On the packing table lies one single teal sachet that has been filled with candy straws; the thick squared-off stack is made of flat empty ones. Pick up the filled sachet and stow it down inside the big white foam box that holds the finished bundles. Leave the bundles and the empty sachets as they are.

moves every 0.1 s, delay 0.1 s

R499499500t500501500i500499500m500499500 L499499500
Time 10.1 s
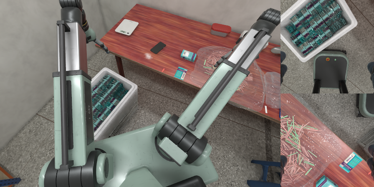C561 R620633374500600500404500471126t500425646i512574647m488574647e604579357 L435622381500600500596500529126t500575645i512426647m488426647e437570357

R493502504500503500500t500512500i500488500m500488500
R484507510500506500500
R471516519500511500500t500511499i500489499m500489499
R460523527500516500500t500507499i500490499m500490499
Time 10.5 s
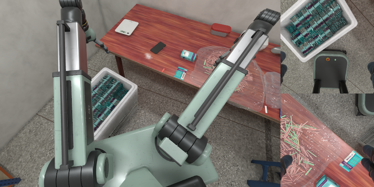C561 R616635377500600500403500477108t500437646i512561647m488561647e600581359 L434622381500600500596500529126t500575645i512426647m488426647e437570357

R453530532500520500500t500506500i500491500m500491500 L500500500
R451534533500521500500t500506500i500495500m500495500
R451538533500522500500t500506500i500496500m500496500
R452541532500522500500t500504501i500492500m500492500
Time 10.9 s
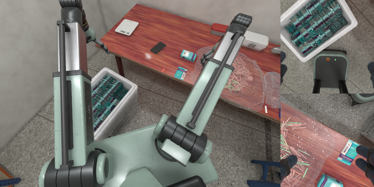C561 R602645387501600500400501497094t500443646i512554647m488554647e590587365 L435622381500600500596500529126t500575645i512426647m488426647e437570357

R455544530501522500500t500501500i500499500m500499500
R458546528501521500500t500501500i500497500m500497500
R462548526501521500500i500503500m500503500
R465551524501521500500i500502500m500502500
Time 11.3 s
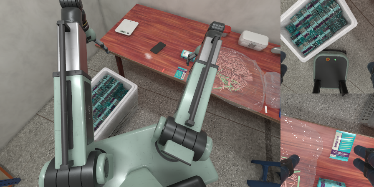C561 R587660397501600500403501523087t500446646i512550647m488550647e578600374 L435622381500600500596500529126t500575645i512426647m488426647e437570357

R471549519501519501500
R477542513500516501500
R485529508500511500500
R492515504
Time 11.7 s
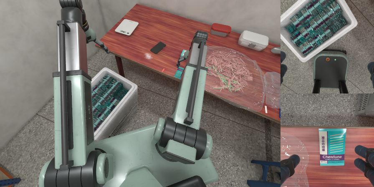C561 R577677403500600500410500543088t500447646i512552647m488552647e570613380 L435622381500600500596500529126t500575645i512426647m488426647e437570357

R496505501501502500500
R499500500
hold
hold
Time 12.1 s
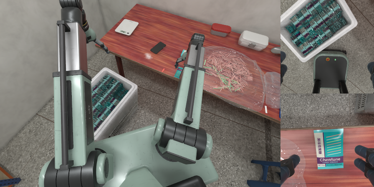C561 R576679404501600500411500546088t500447646i512552647m488552647e568617381 L435622381500600500596500529126t500575645i512426647m488426647e437570357

hold
hold
hold
R499498500
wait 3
R501511505500500501500
R503524510
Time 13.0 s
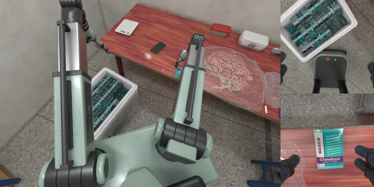C561 R576679404500600500411500546088t500447646i512552647m488552647e568617380 L435622381500600500596500529126t500575645i512426647m488426647e437570357

R504533512500499501500
R504535511
R503532508
R502528505
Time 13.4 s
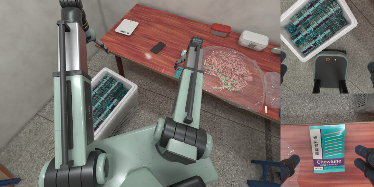C561 R577688408499600500411499545088t500447646i512552647m488552647e570624384 L435622381500600500596500529126t500575645i512426647m488426647e437570357

R500522502501500500500
R500515500
R499508499
hold
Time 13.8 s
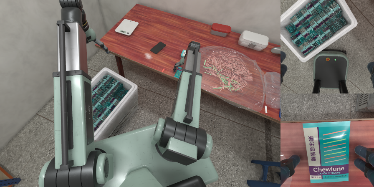C561 R578697409499600501411499545088t500447646i512552647m488552647e570632385 L435622381500600500596500529126t500575645i512426647m488426647e437570357

hold
hold
Rt500513500i500488500m500488500
hold
Ri500488500m500488500
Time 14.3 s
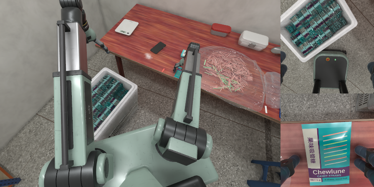C561 R578698409499600501411499545080t500451646i512547647m488547647e570632385 L435622381500600500596500529126t500575645i512426647m488426647e437570357

Rt500506500i500488500m500488500
Rt500504500i500488500m500488500
Rt500505500i500488500m500488500
R500500500t500511500i500488500m500488500
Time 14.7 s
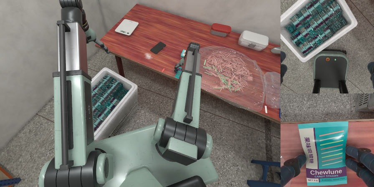C561 R577698409499600501411499545058t500458646i512533647m488533647e570632385 L435622381500600500596500529126t500575645i512426647m488426647e437570357

Rt500512500i500487500m500488500
Rt500512500i500487500m500487500
Rt500513500i500487500m500487500
Rt500513500i500492500m500489500
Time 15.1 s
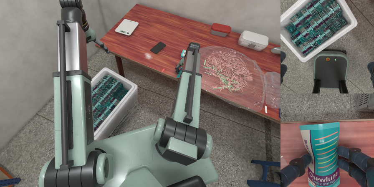C561 R578698409500600501411499545034t500468646i512520647m488520647e570632385 L435622381500600500596500529126t500575645i512426647m488426647e437570358

Rt500513499i500494499m500494499
Rt500514499i500495499m500496499
Rt500508498i500493498m500493498
Rt500517492i500484494m500484494
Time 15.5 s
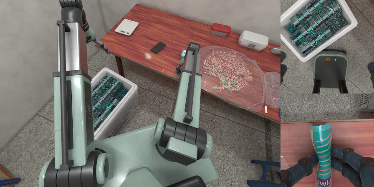C561 R578698409499600501411499545012t500483645i512512646m488512646e570632385 L435622381500600500596500529126t500575645i512426647m488426647e437570358

Rt500526486i500476489m500475489
Rt500520490i500482492m500482492
R500498500t500514494i500488495m500487495
R500495500t500512495i500490496m500488495
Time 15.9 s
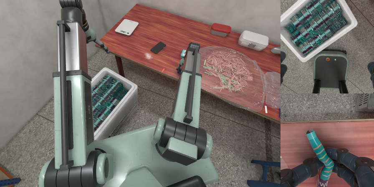C561 R578698409499600501411499545000t500490642i512503644m488504645e570632385 L435622381500600500596500529126t500575645i512426647m488426647e437570357

R500489500t500510495i500491496m500489495
R499482500t500510496m500490496
R497472499t500509496i500492497
R493466498m500491496
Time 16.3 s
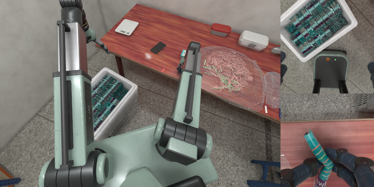C561 R578695409499600501411499545000t500489643i512503645m488504645e570630385 L435622381500600500596500529126t500575645i512426647m488426647e437570357

R488465497t500509496
R486471497i500493497
R490482498t500508497
Rm500492497
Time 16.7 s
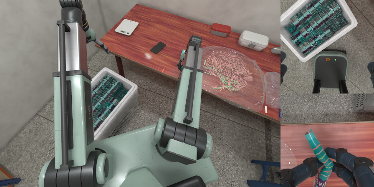C561 R574684408499600501411499545000t500489643i512503645m488503645e567621384 L435622381500600500596500529126t500575645i512426647m488426647e437570357

hold
hold
hold
hold
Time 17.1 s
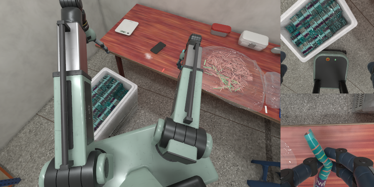C561 R573683408499600501411499545000t500489644i512502645m488503646e567620384 L435622381500600500596500529126t500575645i512426647m488426647e437570357

hold
hold
R484498496500496499500
R467498493500492498500
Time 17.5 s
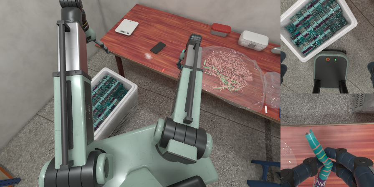C561 R573683408499600501411499545000t500489644i512502645m488503646e566620384 L435622381500600500596500529126t500575645i512426647m488426647e437570357

R449500488501488498500m500492496
R440504485502485498500
R437510483502484499500
R436514483502483500500
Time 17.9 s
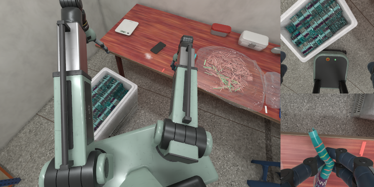C561 R560683405501600502406501534000t500489644i512502645m488503646e554620379 L435622381500600500596500529126t500575645i512426647m488426647e437570357

R437517483502483500500
R437519483502483500500
R437521483503483500500
R438523484503483500500
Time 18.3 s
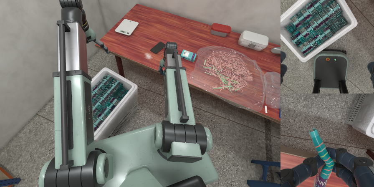C561 R538689399502600505401501515000t500489644i512503645m488503646e536624372 L435622381500600500596500529126t500575645i512426647m488426647e437570357

R438524485502483501500
R438525486502483501500
R438526485502483501500
R439526485503483501500
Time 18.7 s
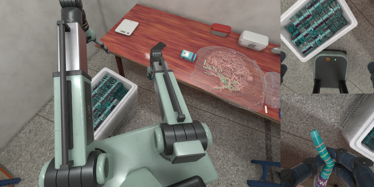C561 R517697394500600508400501495000t500489644i512503645m488503646e520631366 L435622381500600500596500529126t500575645i512426647m488426647e437570357

R440527485503483501500
R440527485503483501500
R441529485502483501500
R441530485502483501500
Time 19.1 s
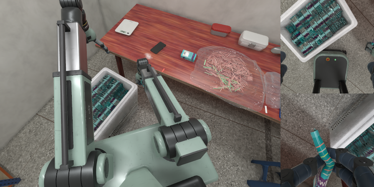C561 R494708389498599511404501473000t500489644i512503645m488503646e501640359 L435622381500600500596500529126t500575645i512426647m488426647e437570357

R442530486502482502500
R441529488502482502500
R441529488502483502500
R439529488502483502500
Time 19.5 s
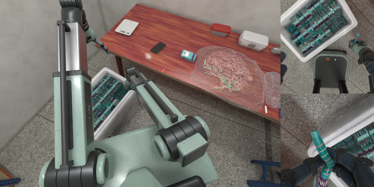C561 R477717385495599512410501456000t500489644i512503645m488503646e490647357 L435622381500600500596500529126t500575645i512426647m488426647e437570357

R440530486502483502500
R442531486502483502500
R444534487502483502500
R445535489502483503500
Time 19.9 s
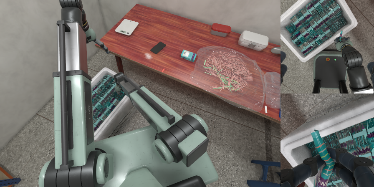C561 R456727380491599513421501439000t500489644i512503645m488503646e475656354 L435622381500600500596500529126t500575645i512426647m488426647e437570357

R446537491502483503500
R446538492501483502500
R448541494501485502500
R451544495501487502500
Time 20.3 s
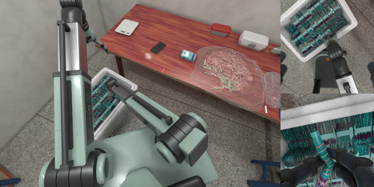C561 R435742377486598513436501423000t500489644i512503645m488503646e457671353 L435622381500600500596500529126t500575645i512426647m488426647e437570357

R459546497
R466546499
R476542500
R483537501
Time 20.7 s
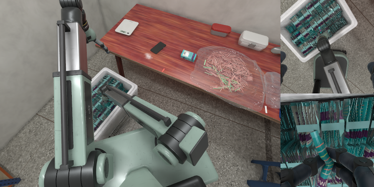C561 R422755376483598512444500417000t500489643i512503645m488503646e448682354 L435622381500600500596500529126t500575645i512426647m488426647e437570357

R490529501
R494522502
R497513501
hold
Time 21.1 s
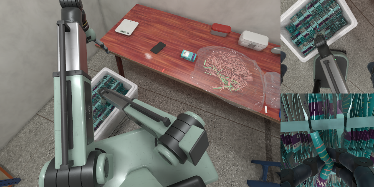C561 R418767376483598512444500417000t500489643i512503645m488503646e443694355 L435622381500600500596500529126t500575645i512426647m488426647e437570357

hold
hold
hold
hold
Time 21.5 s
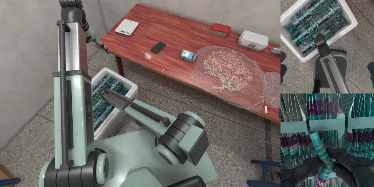C561 R417768376483598512444500417000t500489643i512503645m488503646e443694355 L435622381500600500596500529126t500575645i512426647m488426647e437570357

hold
hold
Rt500508497
hold
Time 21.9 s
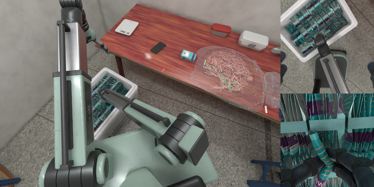C561 R417768376483598512444500417000t500489643i512503645m488503646e443694355 L435622381500600500596500529126t500575645i512426647m488426647e437570357

Rt500498500i500505501m500504500
R500498500t500479503i500526503m500526502
R500496500t500465502i500539502m500538501
R500492500t500467501i500533501m500533501
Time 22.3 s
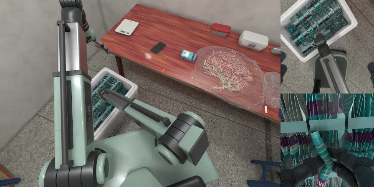C561 R417768376483598512444500417005t500486644i512508646m488508646e443694355 L435622381500600500596500529126t500575645i512426647m488426647e437570357

R500483500i500524499m500524499
R501472499
R502457497m500507499
R504445496t500499500i500503499
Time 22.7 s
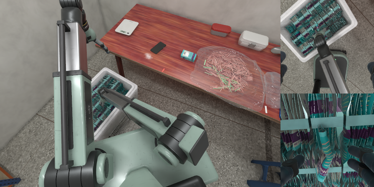C561 R418762376483598512444500417073t500453645i512544647m488544647e443687355 L435622381500600500596500529126t500575645i512426647m488426647e437570357

R507438495
R509438495
R511447494
R510458494
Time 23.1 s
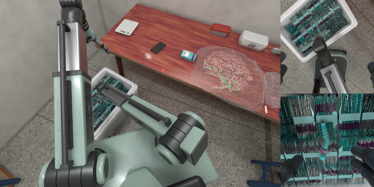C561 R420742375483598512444500417076t500453645i512546646m488546647e447669352 L435622381500600500596500529126t500575645i512426647m488426647e437570357

R507474495
hold
L500499500
hold
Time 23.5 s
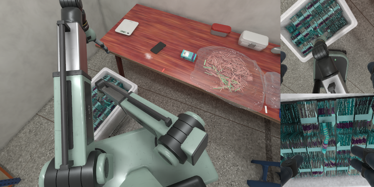C561 R422733373483598512444500417076t500453645i512546646m488546647e449663351 L435622381500600500596500529126t500575645i512426647m488426647e437570358

hold
R500499500
hold
hold
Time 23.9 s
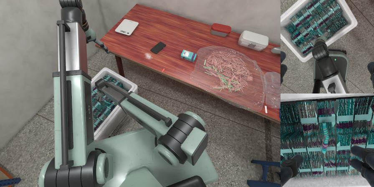C561 R422733373483598512444500417076t500453645i512546646m488546647e449663351 L435622381500600500596500529126t500575645i512426647m488426647e437570357

hold
hold
hold
hold
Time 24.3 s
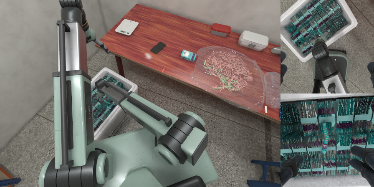C561 R422733373483598512444500417076t500453645i512546646m488546647e449663351 L435622381500600500596500529126t500575645i512426647m488426647e437570357

hold
hold
hold
hold
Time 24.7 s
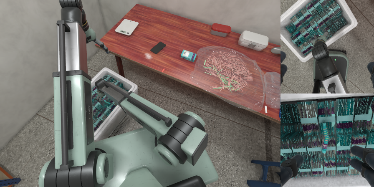C561 R422733373483598512444500417076t500453645i512546646m488546647e449663351 L435622381500600500596500529126t500575645i512426647m488426647e437570357

done
